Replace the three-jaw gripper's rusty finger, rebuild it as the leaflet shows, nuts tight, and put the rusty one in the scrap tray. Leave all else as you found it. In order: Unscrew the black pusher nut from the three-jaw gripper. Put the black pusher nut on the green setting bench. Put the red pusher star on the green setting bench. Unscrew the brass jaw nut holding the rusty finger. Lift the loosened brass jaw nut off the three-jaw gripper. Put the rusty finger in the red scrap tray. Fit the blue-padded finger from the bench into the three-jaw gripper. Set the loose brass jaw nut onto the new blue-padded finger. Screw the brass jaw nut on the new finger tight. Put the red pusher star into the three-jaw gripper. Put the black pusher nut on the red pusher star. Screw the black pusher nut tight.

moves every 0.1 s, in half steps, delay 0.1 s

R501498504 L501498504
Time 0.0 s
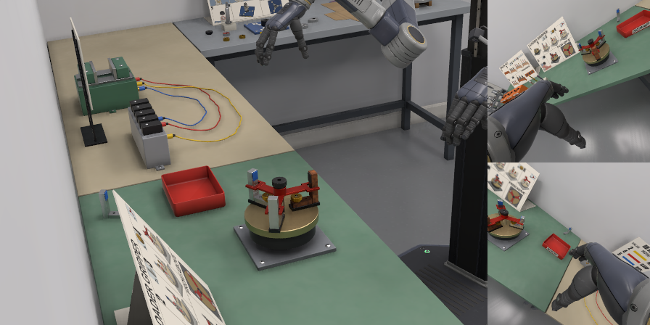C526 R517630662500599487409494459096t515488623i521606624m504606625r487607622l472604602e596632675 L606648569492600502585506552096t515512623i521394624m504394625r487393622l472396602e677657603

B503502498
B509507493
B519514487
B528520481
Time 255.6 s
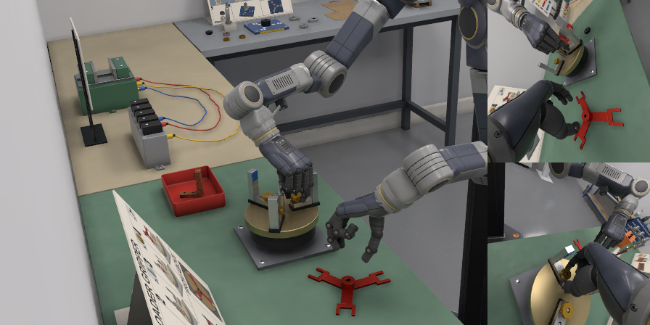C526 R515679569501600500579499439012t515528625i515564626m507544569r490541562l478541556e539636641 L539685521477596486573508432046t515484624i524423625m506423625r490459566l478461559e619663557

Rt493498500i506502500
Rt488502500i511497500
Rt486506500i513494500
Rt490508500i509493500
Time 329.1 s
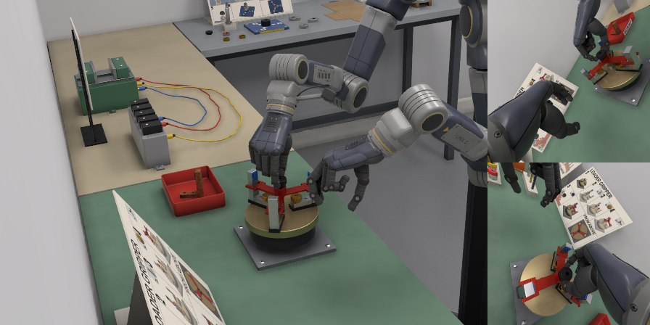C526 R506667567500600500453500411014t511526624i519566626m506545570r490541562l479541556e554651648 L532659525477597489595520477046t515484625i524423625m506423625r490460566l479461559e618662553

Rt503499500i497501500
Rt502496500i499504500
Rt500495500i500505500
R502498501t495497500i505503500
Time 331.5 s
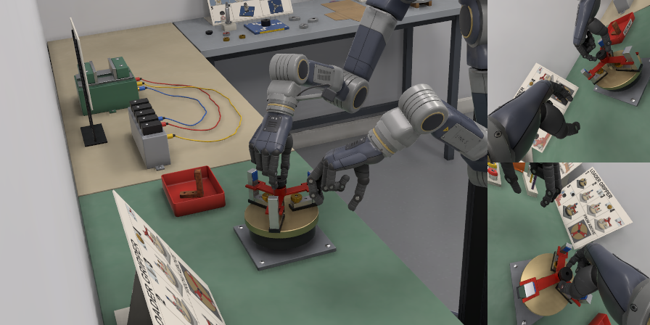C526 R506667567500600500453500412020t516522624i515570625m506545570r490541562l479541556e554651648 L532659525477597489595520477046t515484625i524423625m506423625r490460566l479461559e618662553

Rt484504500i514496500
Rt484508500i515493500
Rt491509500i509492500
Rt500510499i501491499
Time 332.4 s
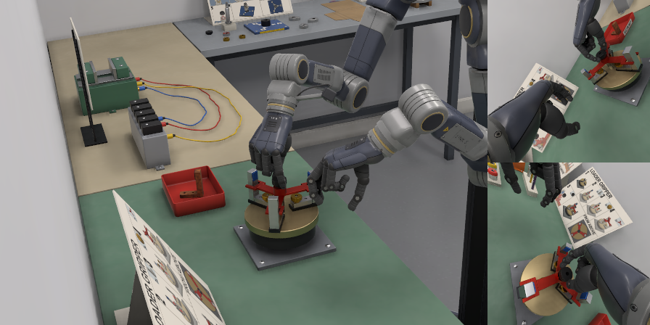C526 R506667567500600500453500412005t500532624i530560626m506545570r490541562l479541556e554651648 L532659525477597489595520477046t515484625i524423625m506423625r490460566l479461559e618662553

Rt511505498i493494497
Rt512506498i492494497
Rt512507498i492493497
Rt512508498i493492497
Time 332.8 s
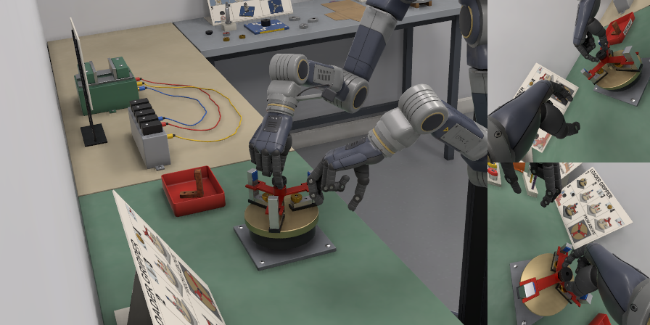C526 R506667566500600500454500411012t505528624i524564626m506545570r490541562l479541556e554651648 L532659525477597489595520477046t515484625i524423625m506423625r490460566l479461559e618662553

Rt510510497i495491497
Rt508510497
Rt503498500i498502500
Rt501495500i499505500
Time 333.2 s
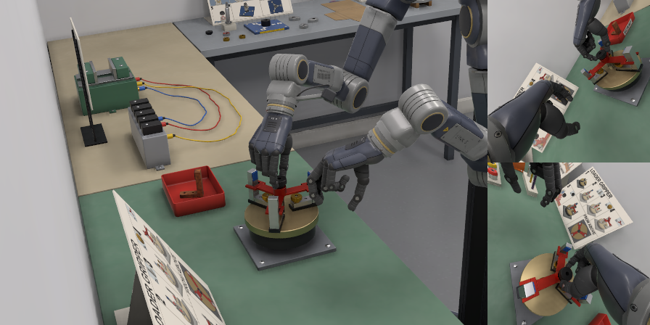C526 R506667567500600500453500411015t515526624i516567625m506545570r490541562l479541556e554651648 L532659525477597489595520477046t515484625i524423625m506423625r490460566l479461559e618662553

Rt499496500i501504500
Rt493498500i506502500
Rt487503500i513498500
R501500502t484507500i516494500
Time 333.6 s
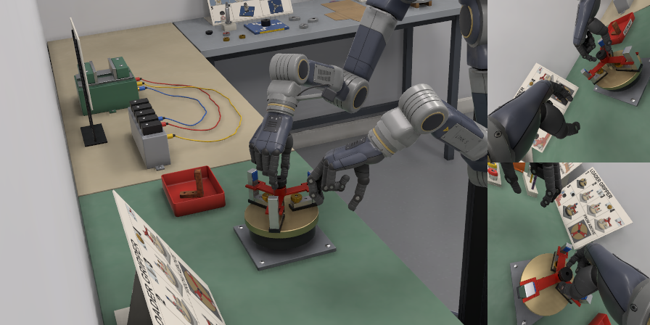C526 R506667566500600500453500411021t513522624i517571626m506545570r490541562l479541556e554651648 L532659525477597489595520477046t515484625i524423625m506423625r490460566l479461559e618662554

Rt488509500i512492500
Rt496509499i504491499
Rt504510499i496490498
Rt508510499i493489498
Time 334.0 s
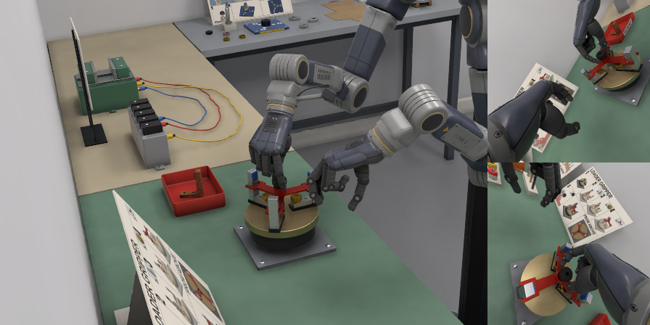C526 R506667566500600500453500412011t498528624i533564626m506545570r490541562l479541556e554651648 L532659525477597489595520477046t515484625i524423625m506423625r490460566l479461559e618662553

Rt509506500i495493498
Ri495493498
Rt509505500i494494498
Rt510505499i493494498
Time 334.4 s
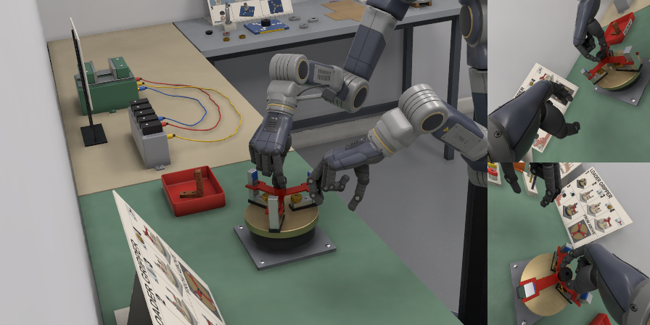C526 R506667566500600500453500412006t500532624i530560625m506545570r490541562l479541556e554651648 L532659525477597489595520477046t515484625i524423625m506423625r490460566l479461559e618662553

Rt512505498i493495497
Rt513507498i493494497
Rt513508498i493493497
Rt512509498i494492498
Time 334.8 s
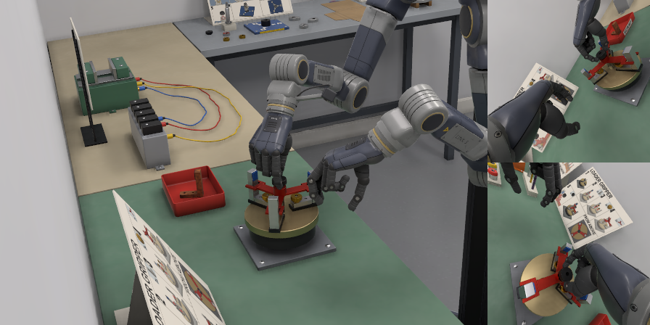C526 R506667566500600500454500411013t506527624i523565626m506545570r490541562l479541556e554651648 L532659525477597489595520477046t515484625i524423625m506423625r490460566l479461559e618662553

Ri496491498
Rt504500500i497501500
Rt502496500i499504500
Rt501495500
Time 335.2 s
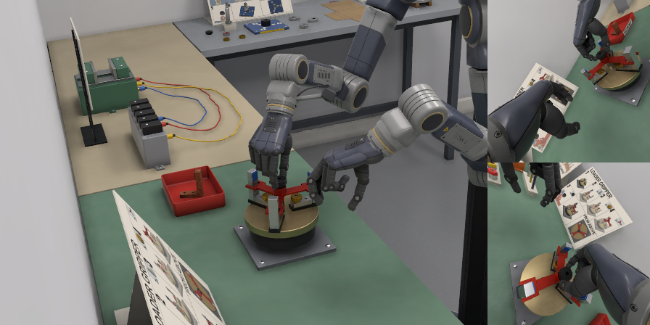C526 R506667567500600500453500411015t515526625i515567626m506545570r490541562l479541556e554651648 L532659525477597489595520477046t515484625i524423625m506423625r490460566l479461559e618662553

Rt497497499i504503499
Rt489501500i510499500
Rt484506500i515495500
Rt484508500i514493500
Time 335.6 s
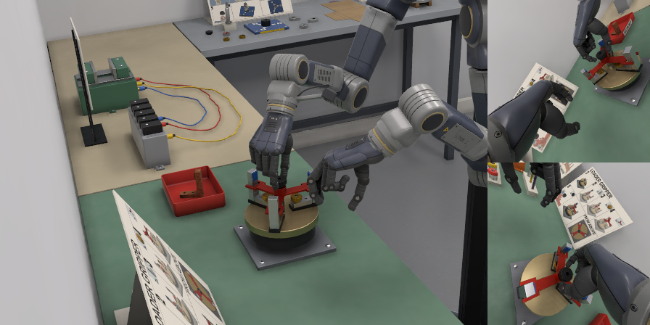C526 R506667566500600500453500411021t512522624i520571625m506545570r490541562l479541556e554651648 L532659525477597489595520477046t515484625i524423625m506423625r490460566l479461559e618662553

Rt492509499i507492499
Rt501510499i499491499
Rt507511499i494489498
Rt509507500
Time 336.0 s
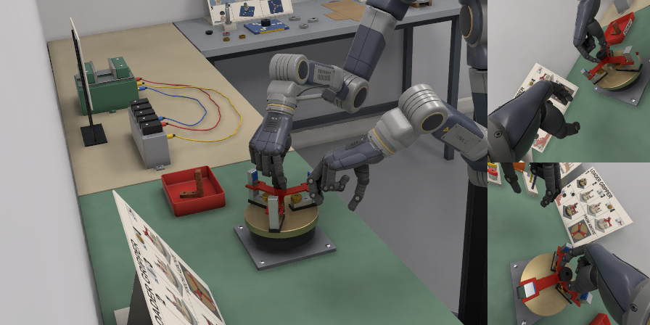C526 R506667566500600500453500412007t498531624i532561625m506545570r490541562l479541556e554651648 L532659525477597489595520477046t515484625i524423625m506423625r490460566l479461559e618662553

Rt509506500i495493498
Rt509505500i495494498
Rt510505499i494494498
Rt511505498i493495497
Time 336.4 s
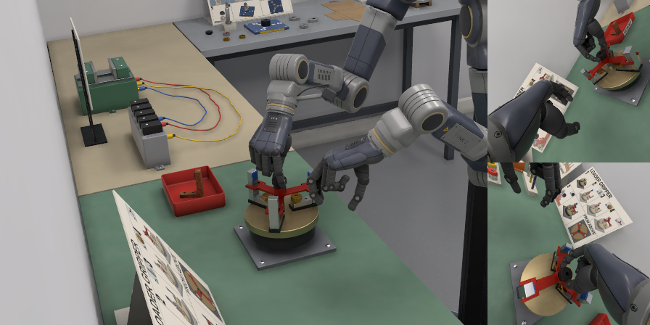C526 R506667566500600500453500412006t501532624i529561626m506545570r490541562l479541556e554651648 L532659525477597489595520477046t515484625i524423625m506423625r490460566l479461559e618662553

Rt512506498i492494497
Rt512507498i492493497
Rt512508498i493492498
Rt511510498i495491498
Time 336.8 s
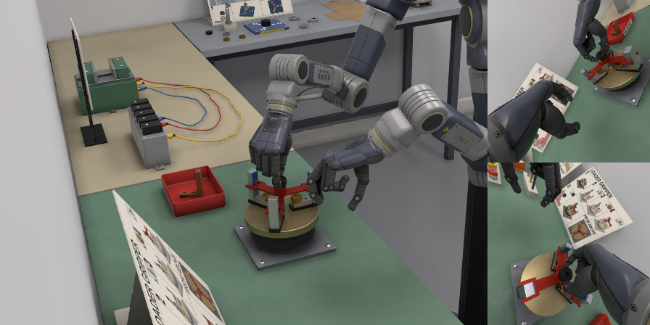C526 R506667566500600500454500411013t507527624i521565626m506545570r490541562l479541556e554651648 L532659525477597489595520477046t515484625i524423625m506423625r490460566l479461559e618662553

Rt506500500i496501500
Rt503498500i498503500
Rt502496500i499504500
Rt499497500i502503500
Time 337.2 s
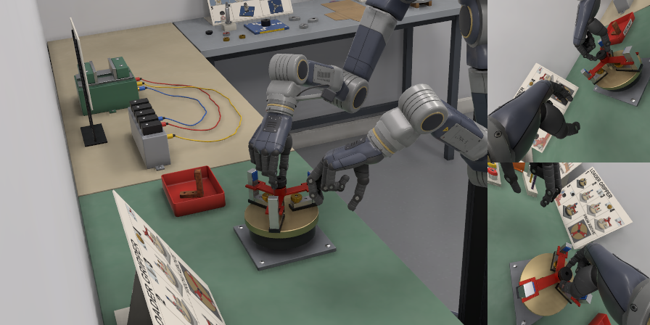C526 R506667567500600500453500411017t514524624i515568626m506545570r490541562l479541556e554651648 L532659525477597489595520477046t515484625i524423625m506423625r490460566l479461559e618662553

Rt492499500i508501500
Rt485503500i514497500
Rt484507499i516493499
Rt490509499i511492499
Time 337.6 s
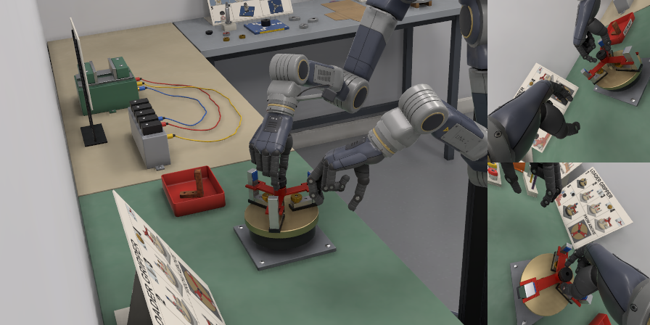C526 R506667566500600500453500411020t507522625i523570626m506545570r490541562l479541556e554651648 L532659525477597489595520477046t515484625i524423625m506423625r490460566l479461559e618662553

Rt498509500i502491499
Rt505510500i495490499
Rt508510499i493490498
Rt509506500i495493498
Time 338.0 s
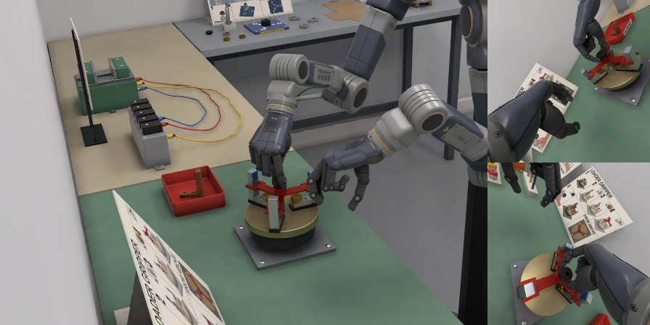C526 R506667566500600500453500412005t499532624i531560625m506545570r490541562l479541556e554651648 L532659525477597489595520477046t515484625i524423625m506423625r490460566l479461559e618662553

Ri496494498
Rt510505499i495494497
Rt511505498i494495497
Rt512505498i493495497
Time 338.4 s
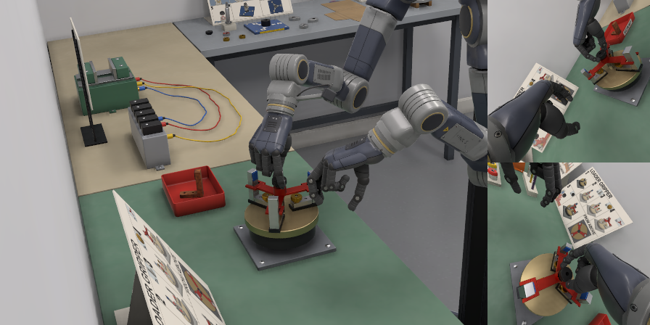C526 R506667566500600500453500411007t501531624i529561626m506545570r490541562l479541556e554651648 L532659525477597489595520477046t515484625i524423625m506423625r490460566l479461559e618662553

Rt512506498i492494498
Rt512508498i492493498
Rt511509498i494492498
Ri496491498
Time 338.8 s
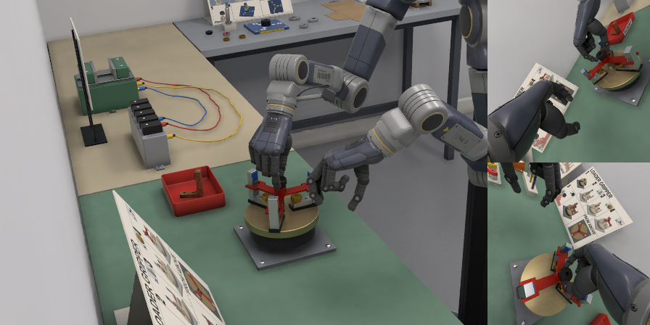C526 R506668566500600500453500411013t508527624i522565626m506545570r490541562l479541556e554651648 L532659525477597489595520477046t515484625i524423625m506423625r490460566l479461559e618662553

Rt504499500i497501500
Rt502496500i498504500
Rt500496500i500505500
Rt495498500i506503500
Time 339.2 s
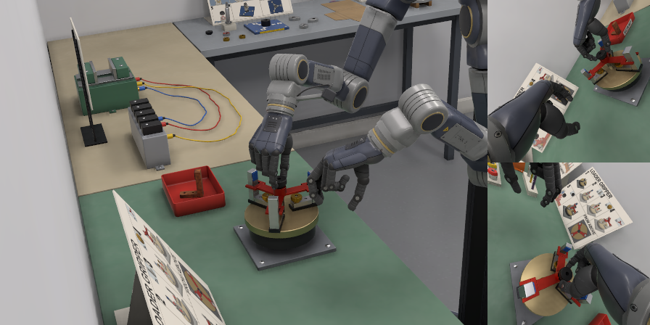C526 R506667566500600500453500411017t515524624i515568626m506545570r490541562l479541556e554651648 L532659525477597489595520477046t515484625i524423625m506423625r490460566l479461559e618662553

Rt488501500i512499500
Rt484506500i516494500
Rt486508499i513492499
Rt494509499i505492499
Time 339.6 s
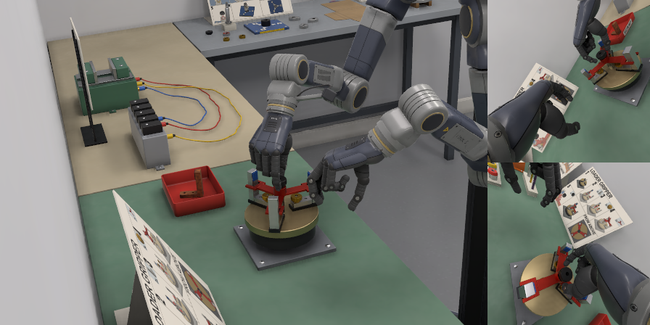C526 R506667566500600500453500412018t504523625i527569626m506545570r490541562l479541556e554651648 L532659525477597489595520477046t515484625i524423625m506423625r490460566l479461559e618662553

Rt503510499i498490498
Rt508511500i494489498
Rt509507500i495492498
Ri495494498
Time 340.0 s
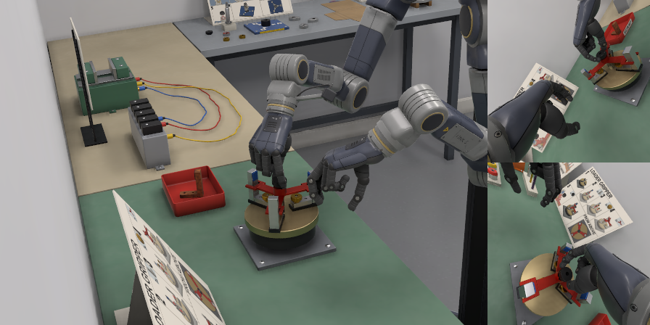C526 R506667566500600500453500412005t499532624i531560625m506545570r490541562l479541556e554651648 L532659525477597489595520477046t515484625i524423625m506423625r490460566l479461559e618662553

Rt509505499i494494498
Rt510505499i493495498
Rt511505499i493495498
Rt512506498i493494497
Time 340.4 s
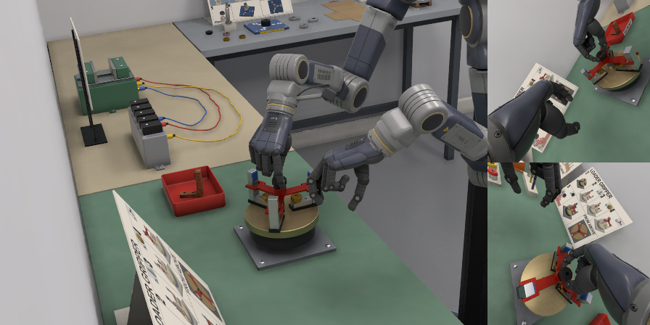C526 R506667566500600500453500411008t502530624i527562626m506545570r490541562l479541556e554651648 L532659525477597489595520477046t515484625i524423625m506423625r490460566l479461559e618662553

Rt512507498i493493497
Rt511509497i493492497
Rt510510498
Rt505500500i496501500
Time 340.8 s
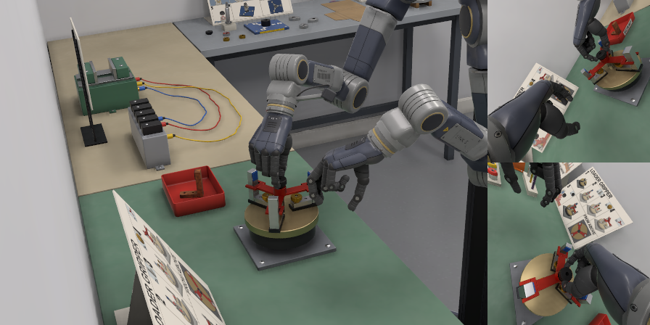C526 R506667566500600500453500411014t511526624i518566625m506545570r490541562l479541556e554651648 L532659525477597489595520477046t515484625i524423625m506423625r490460566l479461559e618662553

Rt502497500i498504500
Rt501496499i499505500
Rt498497500i503503500
R501500502t491499500i510500500
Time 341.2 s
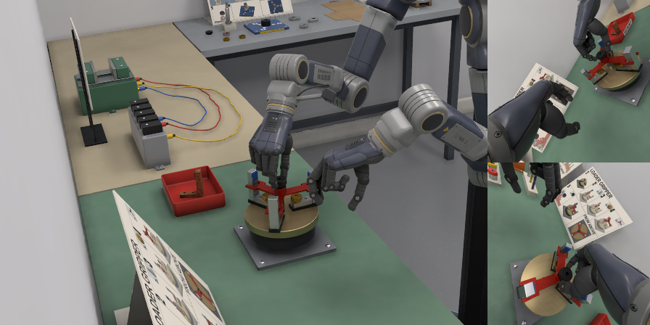C526 R506667566500600500453500411019t515523624i515569625m506545570r490541562l479541556e554651648 L532659525477597489595520477046t515484625i524423625m506423625r490460566l479461559e618662553

Rt485504500i515496500
Rt484508500i515493500
Rt490509500i508492500
Rt499510500i500491499
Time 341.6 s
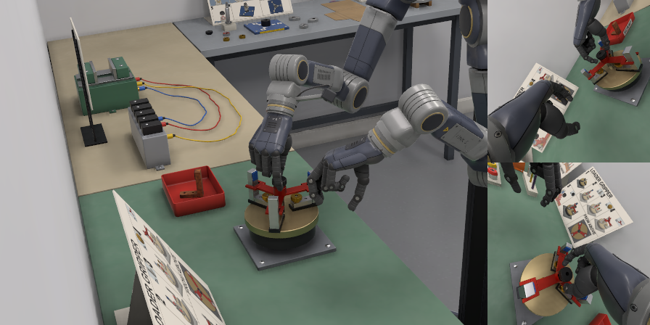C526 R506668566500600500453501411016t501525624i530567626m506545570r490541562l479541556e554651648 L532659525477597489595520477046t515484625i524423625m506423625r490460566l479461559e618662553

Rt507511499i495489498
Rt509510499i494490498
Rt509506499i495493498
Rt509505500i494494498
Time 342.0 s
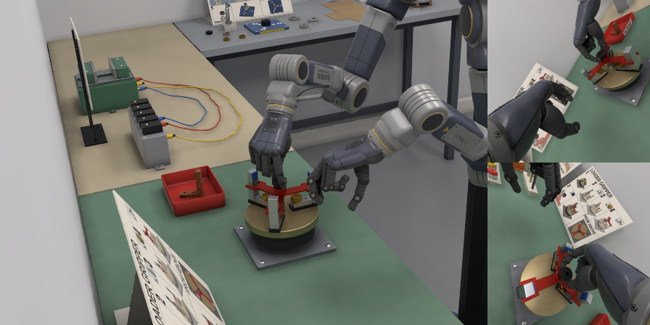C526 R506668566500600500453500412004t499533624i531560625m506545570r490541562l479541556e554651648 L532659525477597489595520477046t515484625i524423625m506423625r490460566l479461559e618662553

Rt510505499i494494497
Rt511505499i493494497
Rt512506498i493494497
R503498503t512507498i492493497
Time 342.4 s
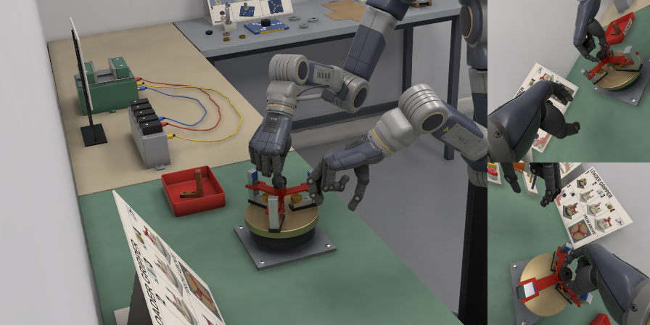C526 R506668566500600500453500411009t503530624i526563626m506545570r490541562l479541556e554651648 L532659525477597489595520477046t515484625i524423625m506423625r490460566l479461559e618662553

Rt511508497i493492497
Rt510509497i494491497
Rt508510498i497491498
Rt503498500i498502500
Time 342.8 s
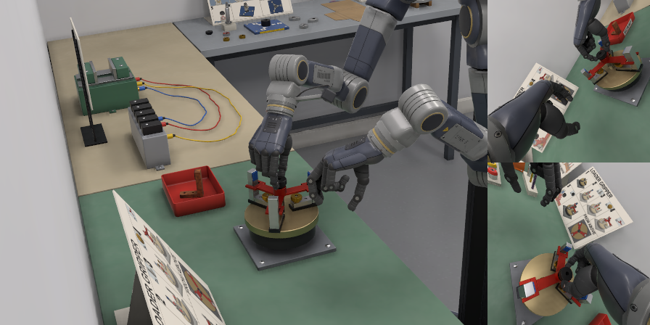C526 R506668567500600500453500411014t512526624i516566625m506545570r490541562l479541556e554651648 L532659525477597489595520477046t515484625i524423625m506423625r490460566l479461559e618662553

Rt502495500i500505500
Rt500495500i501504500
Rt494498500i507502500
Rt487503500i513498500
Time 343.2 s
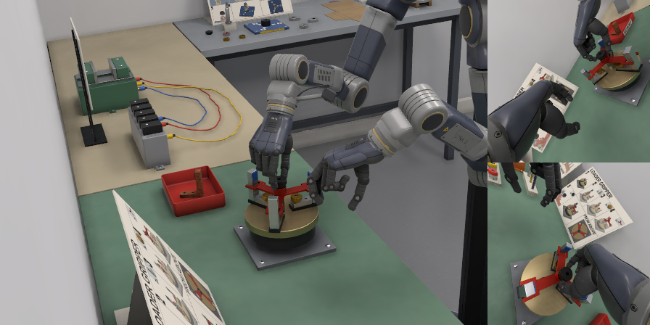C526 R506668567500600500453500411020t515522624i515570625m506545570r490541562l479541556e554651648 L532659525477597489595520477046t515484625i524423625m506423625r490460566l479461559e618662554

Rt483507500i516494500
Rt487509500i511492500
Rt496509499i504491499
Rt505510499i497490498
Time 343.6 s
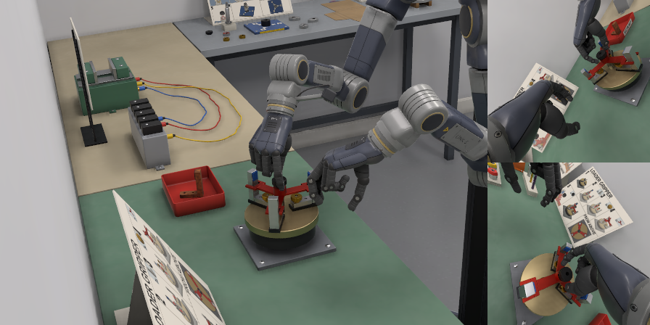C526 R506668567500600500453500411013t498527624i532566626m506545570r490541562l479541556e554651648 L532659525477597489595520477046t515484625i524423625m506423625r490460566l479461559e618662553

Rt509511499i494489498
Rt509506500i495493498
Ri495493498
Rt510505500i494494498
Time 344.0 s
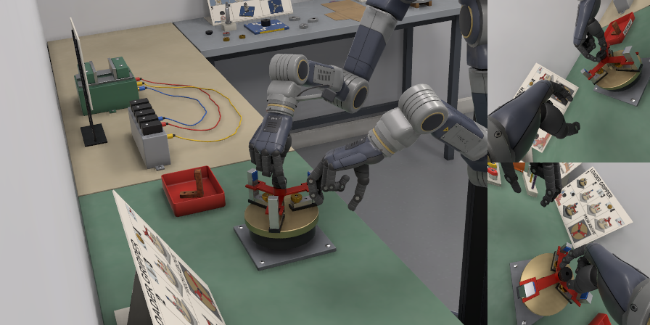C526 R506668567500600500453500411005t500533624i531560625m506545570r490541562l479541556e554651648 L532659525477597489595520477046t515484625i524423625m506423625r490460566l479461559e618662553

Rt511505499i493494498
Rt512505498i492494497
Rt512506498i492494497
Rt512508498i493493497
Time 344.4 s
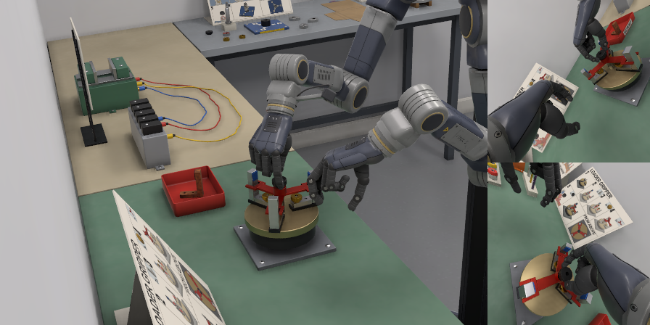C526 R506667566500600500453500411011t505529624i526564626m506545570r490541562l479541556e554651648 L532659525477597489595520477046t515484625i524423625m506423625r490460566l479461559e618662553

Rt511509497i494492497
Ri496491497
Rt504499500i497501500
Rt502496500i498504500
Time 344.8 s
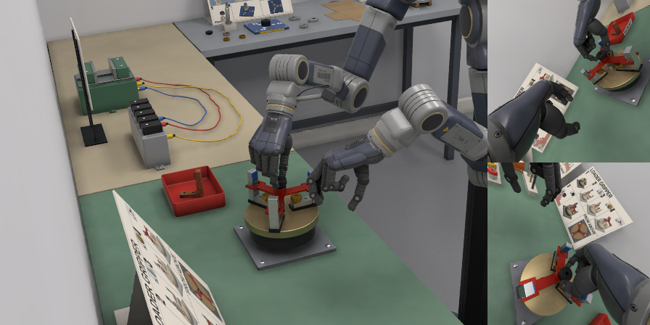C526 R506668567500600500453500411014t514526624i516567625m506545570r490541562l479541556e554651648 L532659525477597489595520477046t515484625i524423625m506423625r490460566l479461559e618662553

Rt501495500i499505500
Rt496497500i504503500
Rt489500500i511499500
R501500502t484505500i516495500
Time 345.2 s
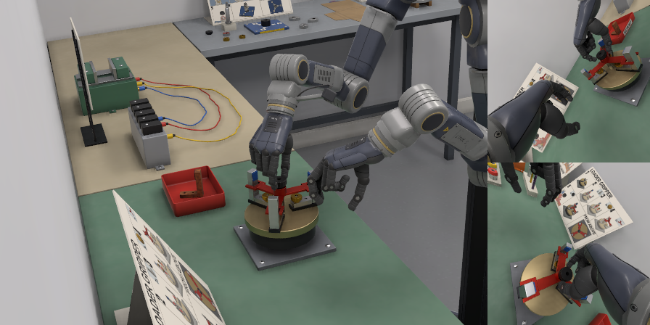C526 R506668567500600500453500411021t515522624i516571625m506545570r490541562l479541556e554651648 L532659525477597489595520477046t515484625i524423625m506423625r490460566l479461559e618662553

Rt485508500i514492500
Rt492509500i506492500
Rt501510500i499491499
Rt507511499i494489498
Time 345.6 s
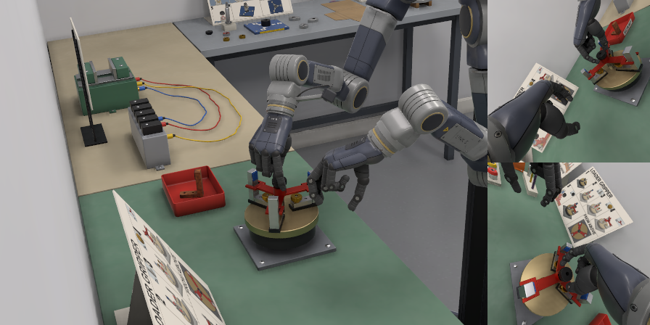C526 R506668566500600500453500412011t497528624i533564626m506545570r490541562l479541556e554651648 L532659525477597489595520477046t515484625i524423625m506423625r490460566l479461559e618662553

Rt509507500
Rt509506500i495493498
Rt509505499i494494497
Rt510505498i494494497
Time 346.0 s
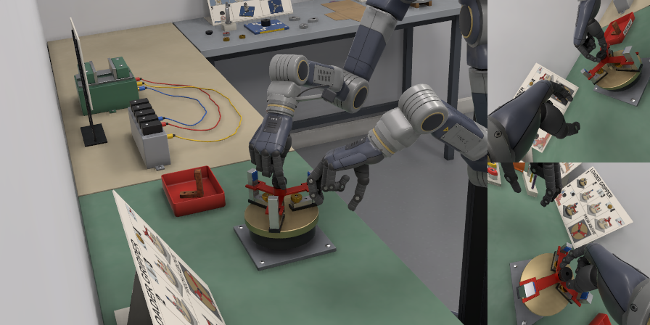C526 R506668566500600500453500412006t500532625i530560626m506545570r490541562l479541556e554651648 L532659525477597489595520477046t515484625i524423625m506423625r490460566l479461559e618662553

Rt511505498i493494497
Rt512506498i493494497
Rt512507498i492493497
Rt511509498i493492498
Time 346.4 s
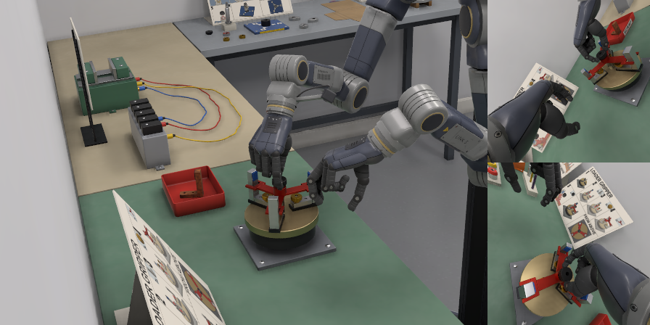C526 R506668566500600500453500411012t506528624i524564625m506545570r490541562l479541556e554651648 L532659525477597489595520477046t515484625i524423625m506423625r490460566l479461559e618662553

Rt510510498i495491498
Rt505500500i496500500
Rt503498500i498502500
Rt502495500i499504500
